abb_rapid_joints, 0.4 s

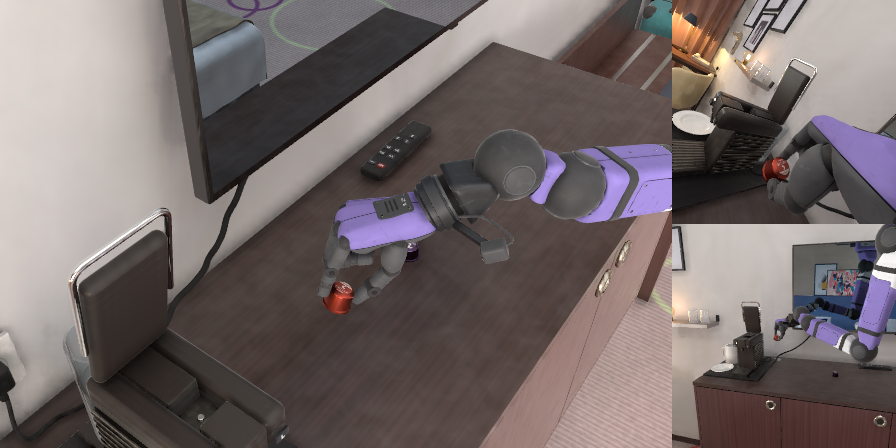R joints 25 5 110 24 -52 -8, 481 -300 1158, 34 -25 -91, 64 -64 42, 10, tips 15 24 121, 16 65 122, 7 32 70, -8 29 65, -17 31 57. Torso joints 518. Camera 953 51 1779, -60 -45 -66, -60 80 0
MoveAbsJ [24.7,4.8,110.0,24.5,-51.6,-7.7], vmax, fine, tool0;
g_MoveTo 10.0;
Set_thumb [15.2,24.0,121.5];
Set_index [15.6,65.4,122.5];
Set_middle [6.7,32.5,69.8];
Set_ring [-7.8,28.8,64.9];
Set_little [-16.9,31.0,56.8];
Set_torso [518.3];

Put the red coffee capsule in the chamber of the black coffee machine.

MoveAbsJ [20.4,22.7,92.5,32.3,-54.1,-8.7], vmax, fine, tool0;
g_MoveTo 0.0;
Set_thumb [16.1,33.5,119.2];
Set_index [17.3,55.8,120.4];
Set_middle [6.6,32.0,70.4];
Set_ring [-8.0,29.1,63.7];
Set_little [-16.4,31.1,57.5];
